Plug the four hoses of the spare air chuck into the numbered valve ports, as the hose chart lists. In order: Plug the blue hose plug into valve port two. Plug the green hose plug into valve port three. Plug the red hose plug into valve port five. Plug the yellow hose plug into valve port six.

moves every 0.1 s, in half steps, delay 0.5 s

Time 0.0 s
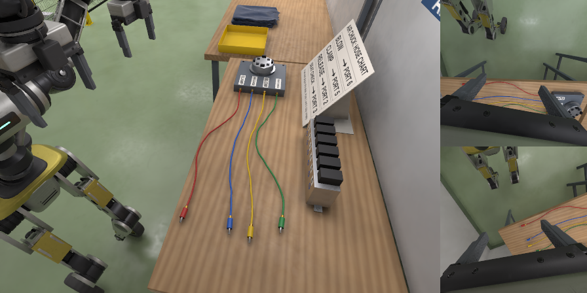C549 R425574337500600500540500592110e388552284 L439586420500600500540500592110e388558463

hold
B501500496
B504500487
B508500473
B511500460
L502500496 B514499449
R500500498 B517499440
B519499433
L502500498 B521499429
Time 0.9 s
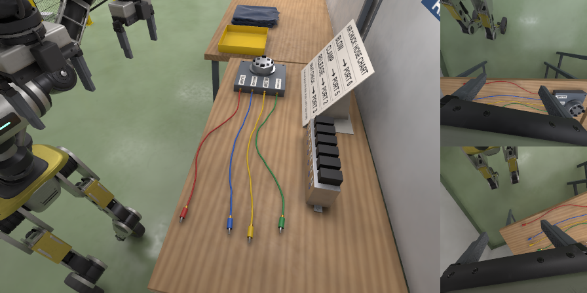C549 R426574334500600500542500591110e387552283 L442586417500600500542500591110e391558462

B521498427
R498500498 B521498427
B520499429
B518499435
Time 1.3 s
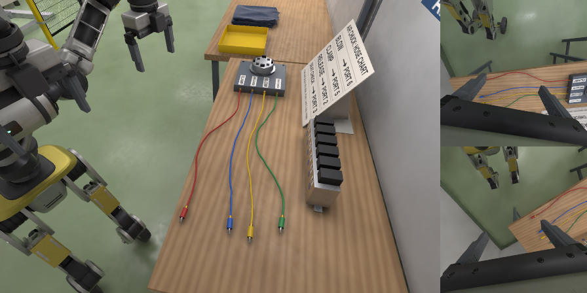C549 R427574317500600500557500582110e381552275 L456586396500600500557500582110e411558451

B515499443
B513499453
R500500502 L498500502 B510500465
R502500502 B507500477
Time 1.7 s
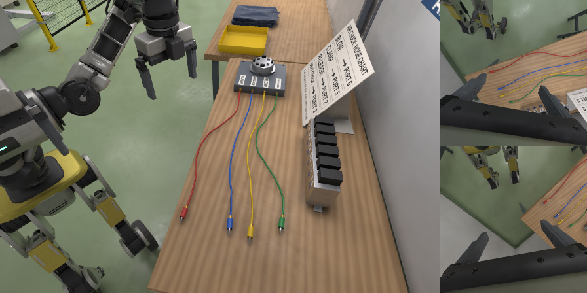C549 R424574294500600500574500568110e370552263 L471586364500600500574500568110e439558428

L500500504
L500500504
hold
R502500502
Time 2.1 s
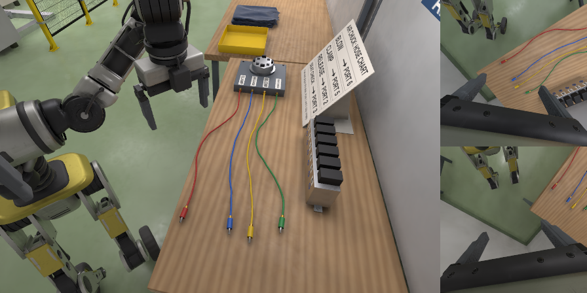C549 R419574278500600500584500555110e360552256 L476586340500600500584500555110e457558406

hold
hold
hold
L508518497496506498494e500506506
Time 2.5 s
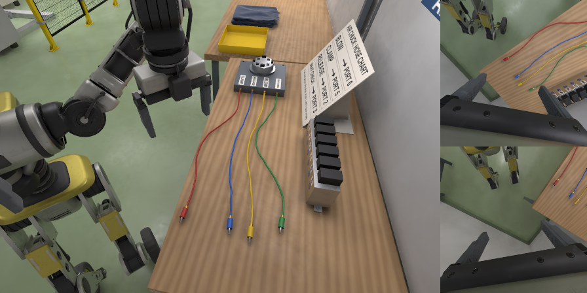C549 R418574276500600500585500552110e357552255 L477586336500600500585500553110e460558401

L519542491492512496481e497512514
L531568490488520495500e499524520
L539588486484526493486e514552525
L543600485482530493500e524574526
L545604483480532493486e514568525
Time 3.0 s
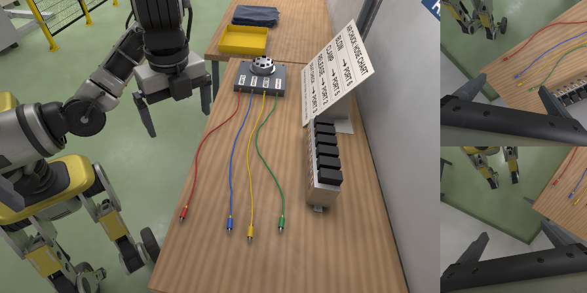C549 R418574276500600500585500552110e358552255 L477586336500600500585500553110e460558401

L545604483480532493500e501548522
L543604483480532495486e497532516
L543604483478532497500e501524510
L543604483478532497488
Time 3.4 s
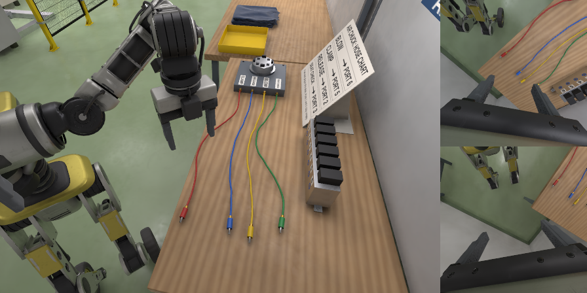C549 R418574276500600500585500552110e358552255 L483600334503600491592500540077e461565405

L541602483480530497500
L537596482482526499497
L527578484488518501500
L515558487494510500500
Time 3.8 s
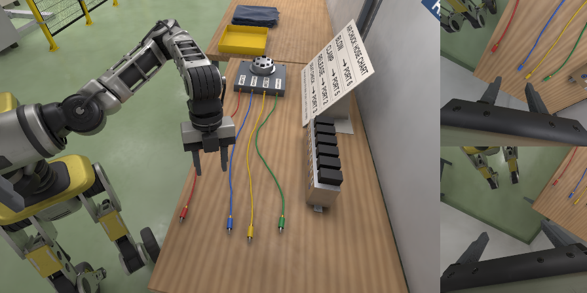C549 R418574276500600500585500552110e358552255 L493624330503597475599501516049e463577410

L507536490
L502520492
L500510496
L500504500
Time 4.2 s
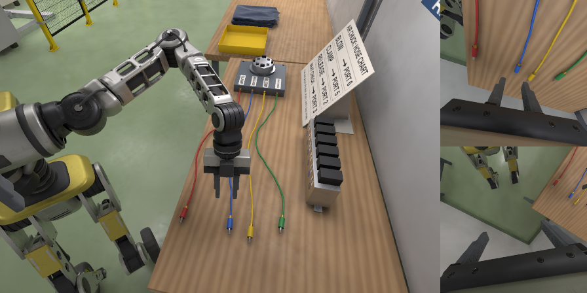C549 R418574276500600500585500552110e358552255 L501646326497592461600500492034e467583408

hold
hold
L500516492498500500496
L501536486
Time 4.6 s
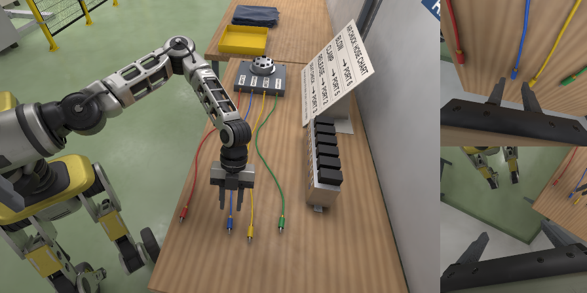C549 R418574276500600500585500552110e358552255 L503655323495591458599500488034e470586406

L499546482500500502500
L497544482
L499532484
L499520490
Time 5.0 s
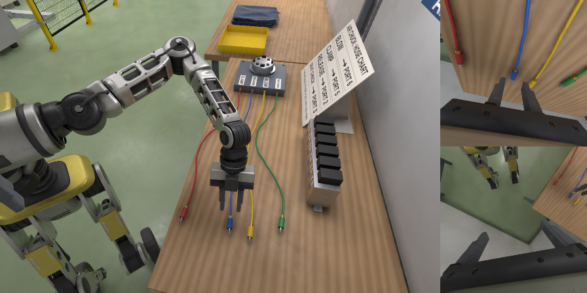C549 R418574276500600500585500552110e358552255 L503656323495591458599499488031e470586406

hold
L500502500
hold
L500500500500500500470
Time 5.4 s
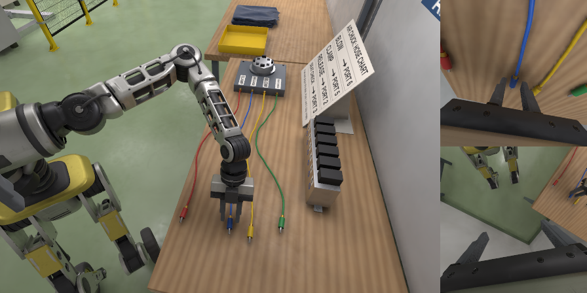C549 R418574276500600500585500552110e358552255 L503665319494590458599501488030e474590402

hold
hold
hold
hold
hold
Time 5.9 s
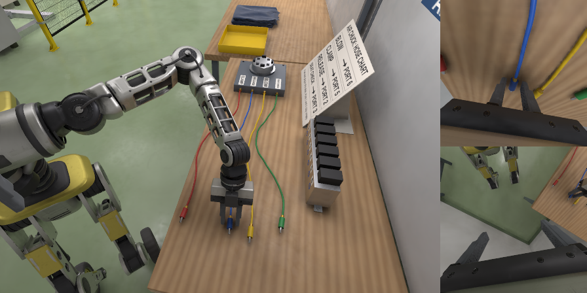C549 R418574276500600500585500552110e358552255 L503667318495590458599500488030e475591401

L509484513500492500500
L520466527500484500500
L539456553500470500500
L555454576502454500500
L567468590500444500500
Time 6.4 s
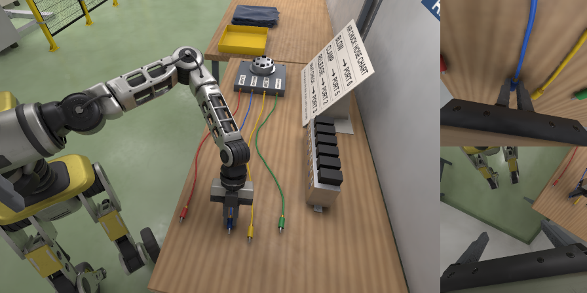C549 R418574276500600500585500552110e358552255 L503667318495590458599500488014e475591401

L572486597500440500500
L576496601502438500500
L576498603502438500500
L574500605500438498500
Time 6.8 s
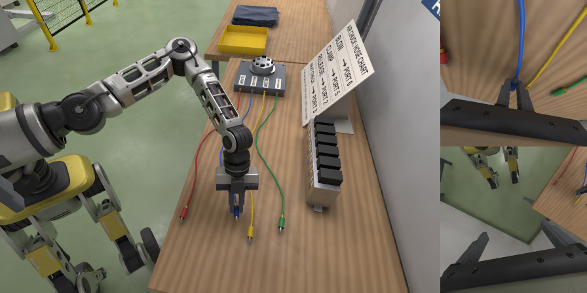C549 R418574276500600500585500552110e358552255 L509660327502591458600500506014e471586405

L574500607500438498500
L573498609500438500500
L573498609502438500500
L572498603502440500500
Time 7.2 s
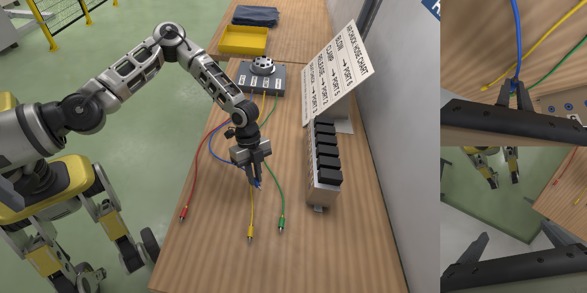C549 R418574276500600500585500552110e358552255 L525656348520591463587501550014e463578410

L573498589502446500500
L569502556502464498500
L559506524500482498500
L542506505500492500500
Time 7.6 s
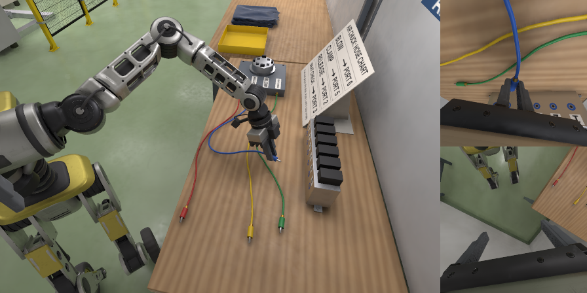C549 R418574276500600500585500552110e358552255 L541656372535591477554501584014e462576411

L526502496
L512500497
hold
hold
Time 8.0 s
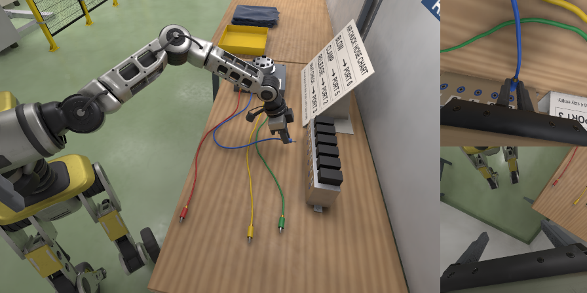C549 R418574276500600500585500552110e358552255 L557656388541591490523500597014e467579407

L500500498
L502500498
L506500494
L512498493500502498500
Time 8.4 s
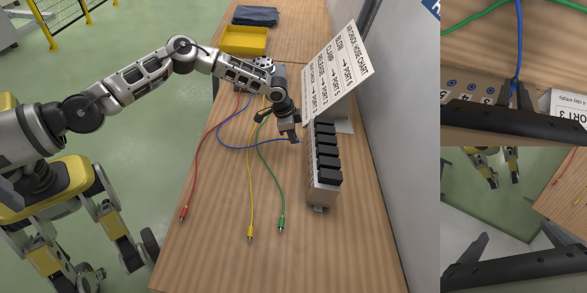C549 R418574276500600500585500552110e358552255 L562657389541591491520500598014e471584404

L518498493
L522500493
L522500493
L522498493
L524498494
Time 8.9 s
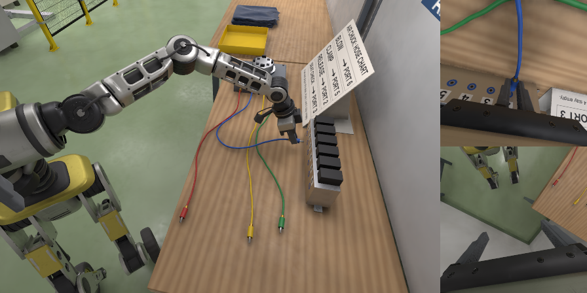C549 R418574276500600500585500552110e358552255 L562657388541591491521500598014e472585403

L524500494
L524500494
L520500493
hold
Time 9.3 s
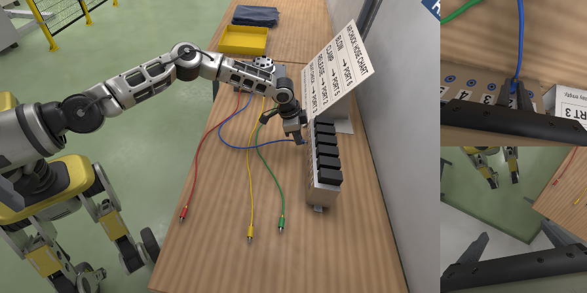C549 R418574276500600500585500552110e358552255 L566657387541591491521500598014e474589401

L520500495
hold
hold
L510498497
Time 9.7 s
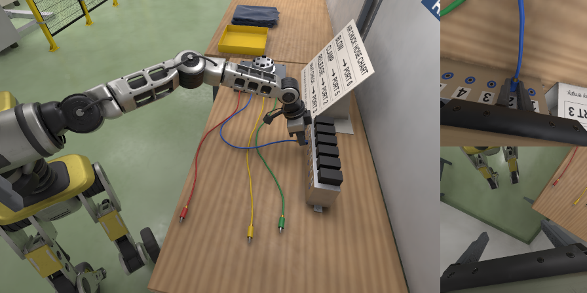C549 R418574276500600500585500552110e358552255 L569657386539592492521500598014e477593398

L502498498
L496498500
L494498500
hold
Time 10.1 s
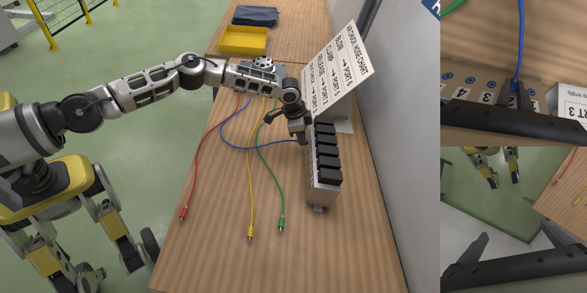C549 R417574276500600500585500552110e358552255 L569657386539592492522499598014e477593397

L494498500
L492498502
hold
L492498500
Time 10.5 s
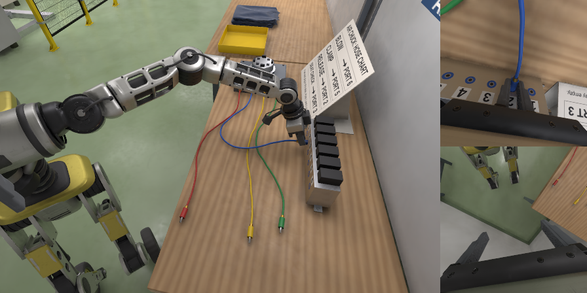C549 R418574276500600500585500552110e358552255 L569657386542590491521500598014e476591399

hold
L494498500
L496498500
L500500500500500502514
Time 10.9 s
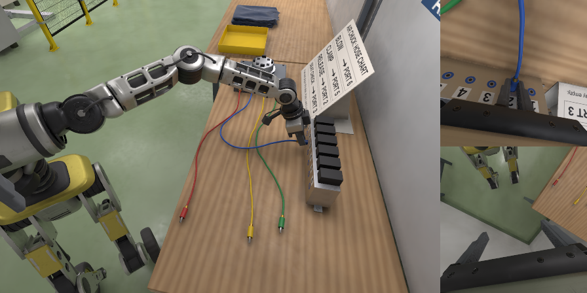C549 R418574276500600500585500552110e358552255 L569657386543590491521500598014e475590400

L502500500500500502510
hold
hold
L498496500
L490480501
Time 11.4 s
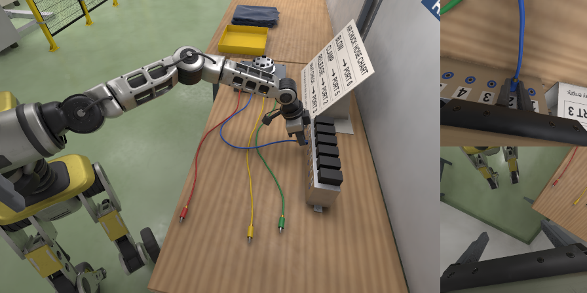C549 R418574276500600500585500552110e358552255 L569657386542590491521500598014e475590400

L482464499500504500504
L471454480500520500500
L465456456500536500500
L468476436500550500500
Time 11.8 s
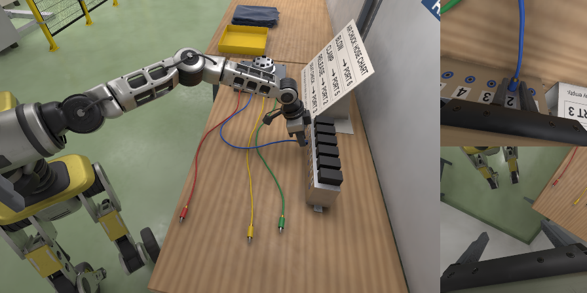C549 R418574276500600500585500552110e358552255 L569657386542590491521500598024e476591399

L473498422500560500500
L475508414500564502500
L475506416500564500503
L473508418500564500500
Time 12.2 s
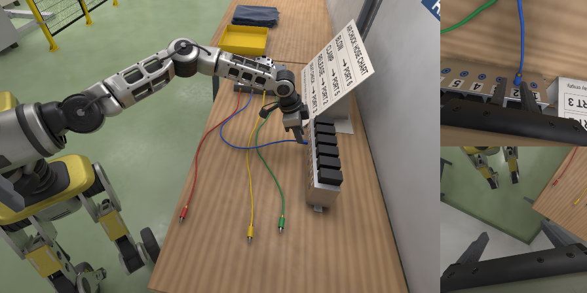C549 R418574276500600500585500552110e358552255 L564649383541590487531500595028e473586403

L471508418500564500500
L473508420500562500500
L473506420500562500500
L471506420500564500500
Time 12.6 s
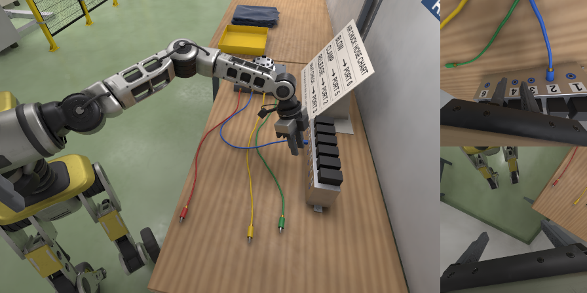C549 R418574276500600500585500552110e358552255 L558648366531591471570500572029e472587403

L471506420500562500506
L473506424500560500500
L474508430500556500500
L477518444500542500497
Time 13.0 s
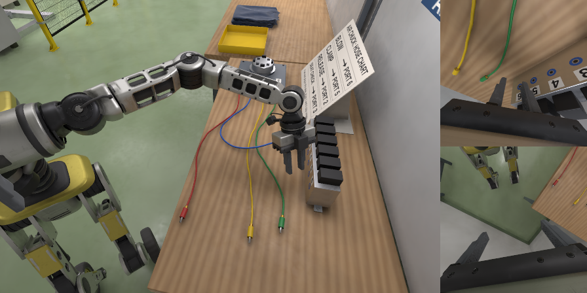C549 R418574276500600500585500552110e358552255 L552649348514591460595499531031e477593398

L485526459500526500500
L492526475500512500500
L497520488
L498512496
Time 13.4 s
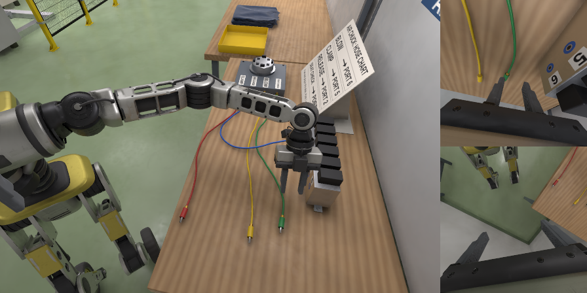C549 R418574276500600500585500552110e358552255 L546650331494591458599499484037e483602386

hold
hold
hold
L494516494502498500496
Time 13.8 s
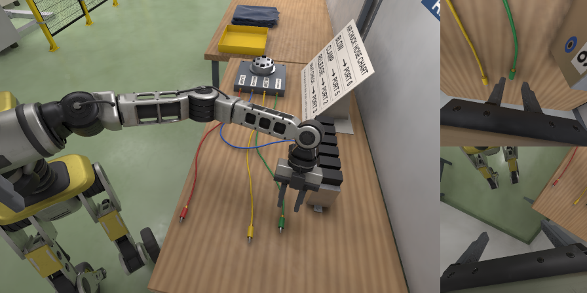C549 R418574276500600500585500552110e358552255 L543655323486591460594500467034e486607378

L489534487502494500500
L489542483
L491540483
L493532486
L497522492
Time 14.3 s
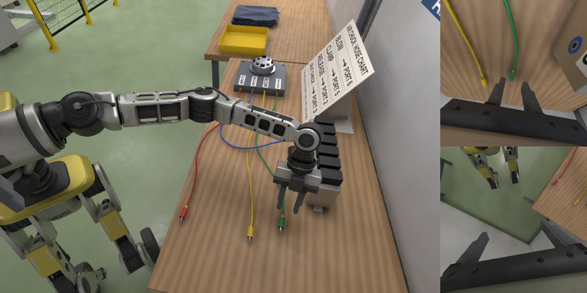C549 R418574276500600500585500552110e358552255 L543656323487591460595500467034e486607377

L500510496
hold
hold
L500500500500500500470
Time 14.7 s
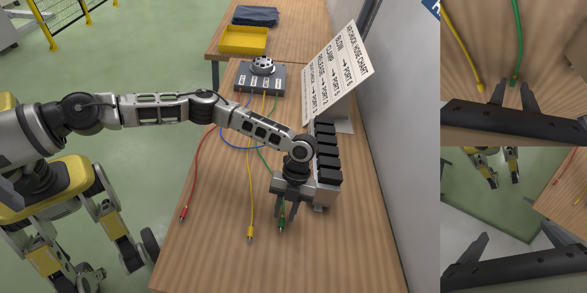C549 R418574276500600500585500552110e358552255 L540665319488591460595500470030e485610378

hold
hold
hold
hold
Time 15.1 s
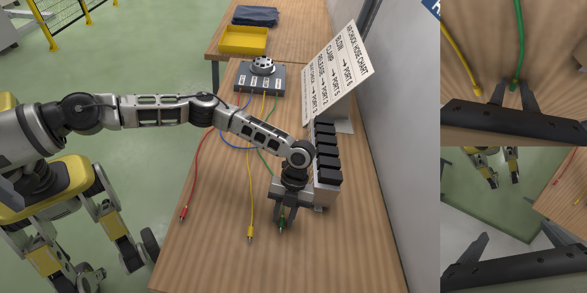C549 R418574276500600500585500552110e358552255 L540667318488591460595500470030e485611377

hold
L501480512500490500500
L504462526500478500500
L511452551498460500500
L514456567498446502500
L515470577500438502500
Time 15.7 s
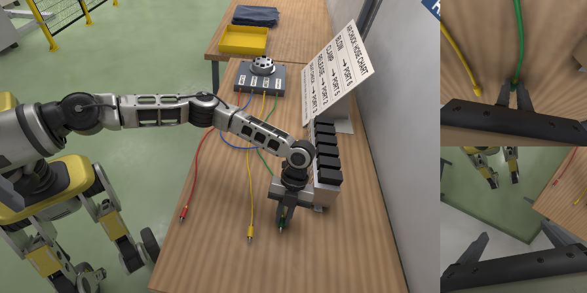C549 R418574276500600500585500552110e358552255 L540667318488591460595500470014e485611377

L515488579500434500500
L517496581500434500500e463438552
L517498585500434500500
L517498585500434500500
